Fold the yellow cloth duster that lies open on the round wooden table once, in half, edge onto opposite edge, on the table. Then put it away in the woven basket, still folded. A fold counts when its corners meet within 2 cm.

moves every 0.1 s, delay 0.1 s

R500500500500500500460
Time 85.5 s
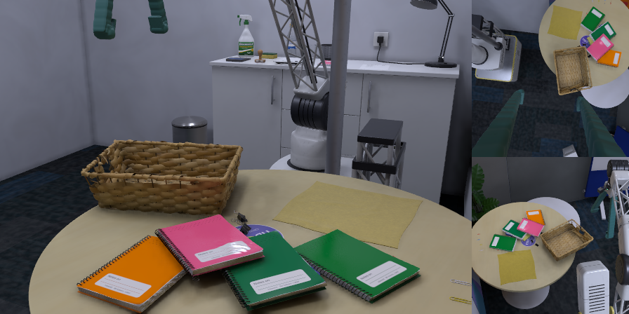C519 R438521541500600500457500410190e523442634

R505502499500499499460
R513507496499498498460
R525513492499497495500
R536519488498496493500
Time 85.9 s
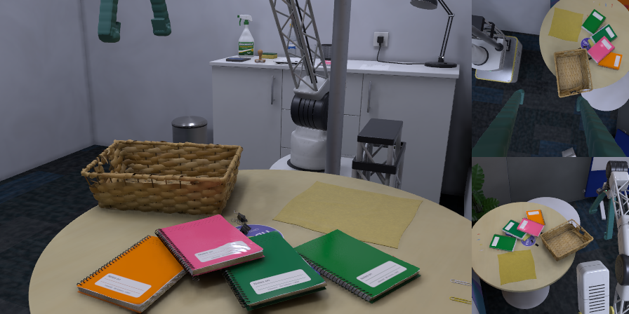C519 R442523540502600500459500409190e523442635

R542524485498495491500
R543524485498494491500
R543524485498494490460
R544524485497495490460
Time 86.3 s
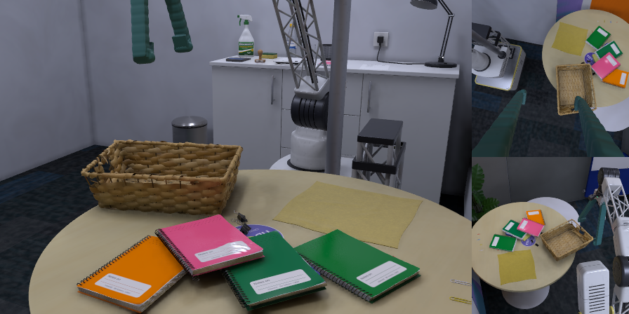C519 R460533533513599498467503406171e527441634

R543525486497495490460
R543524486497495490460
R543524485497494490460
R543524485497494490460
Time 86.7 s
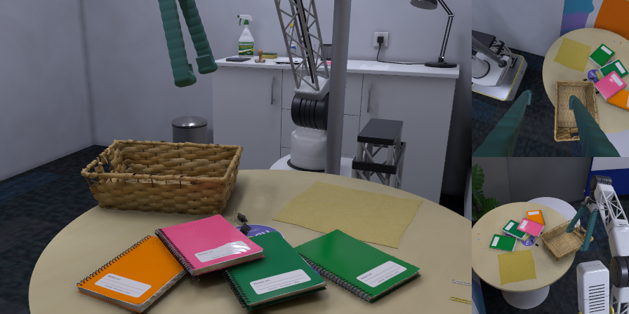C519 R478544526526597497475504403135e529441632

R543525486498495490460
R543525486498495490460
R543525485497495491460
R542526485497495491460
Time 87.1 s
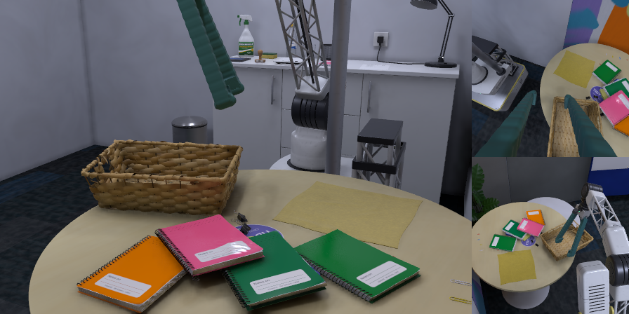C519 R497555519538592497484504401099e530443628

R542526486498496491460
R541527485498496491460
R541526485498495492460
R542527486498495492464
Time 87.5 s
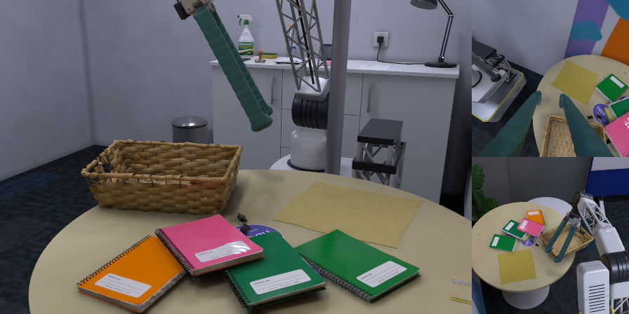C519 R515566512549587498491503400063e530445622

R539525487498496493500
R535522488498497493500
R527517491498498495500
R517512494498499496500
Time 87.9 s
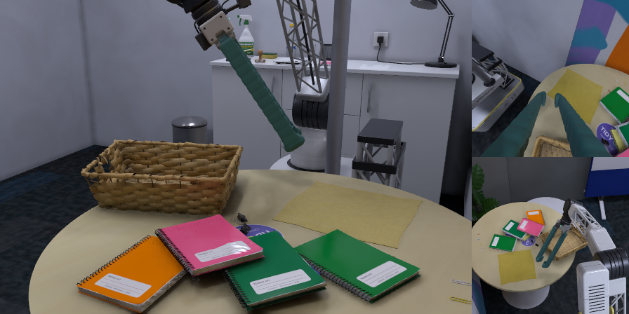C519 R531577506557582500498502400032e531449614

R510505497
hold
hold
hold
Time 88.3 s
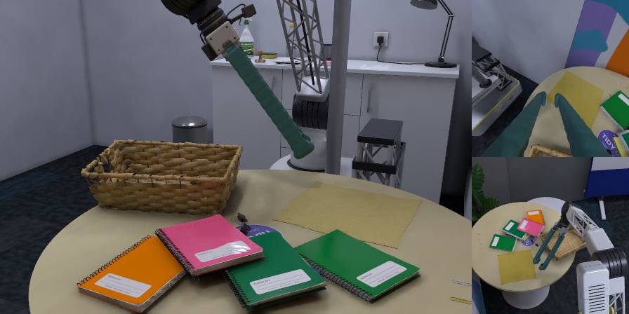C519 R535579505559581499499500400032e531450612

hold
hold
R505504501500499500503
R512509503501497500503
R521516504502496501503
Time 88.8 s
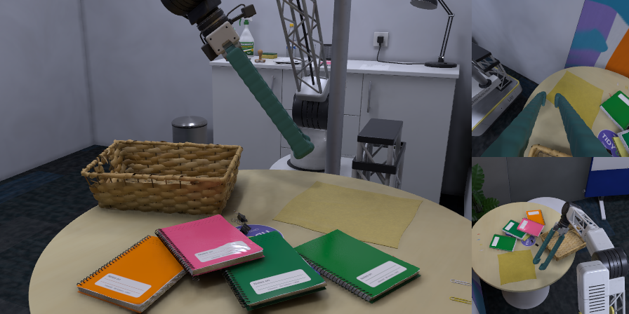C519 R535580505559581499499500400032e532450612

R525521505501495502503
R524523504500495502500
R518523503499497501500
R510518502499499501500
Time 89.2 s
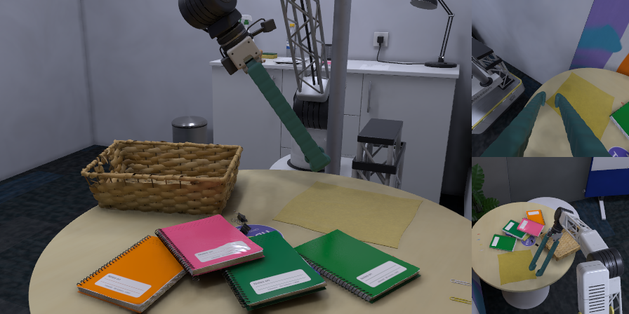C519 R545589507557582505506502400035e536451608

R504512502499499501500
hold
R500502500
hold
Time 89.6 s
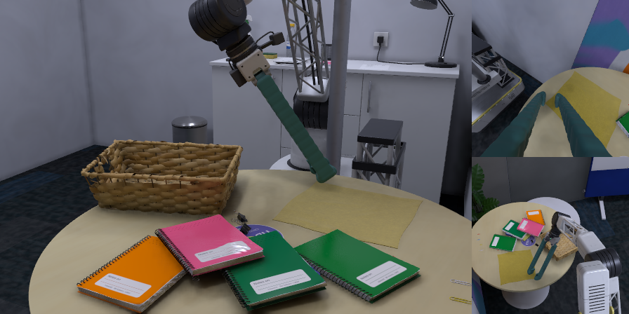C519 R548594507556583505508501400035e537451607

hold
hold
R500502500
R500504500
R500505501
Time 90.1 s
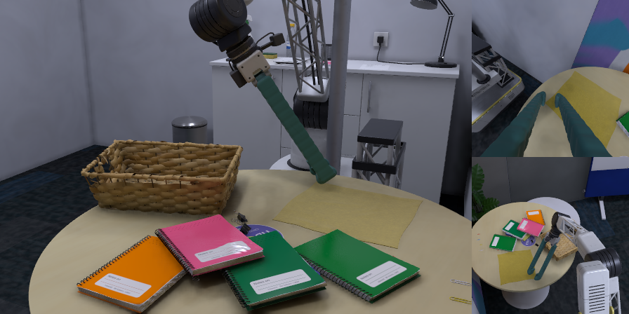C519 R548595507556583505508500400035e537451607

R500505501
R500506500
R500506500
R500505500
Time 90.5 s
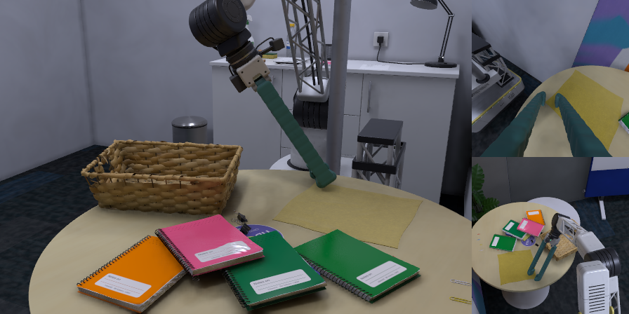C519 R548598507556583505508501400035e537452606

R500505500
R500500500
hold
hold
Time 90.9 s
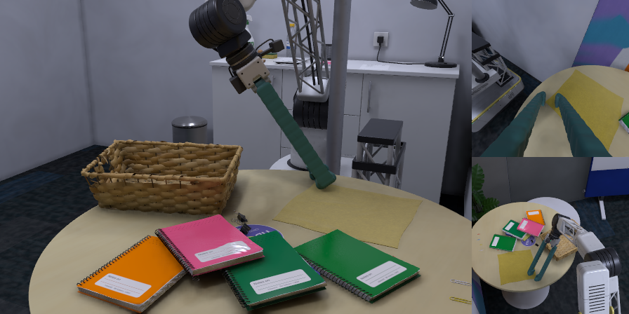C519 R548598507556583504508500400035e536452606

hold
hold
hold
R500501500
R500502500500500500465
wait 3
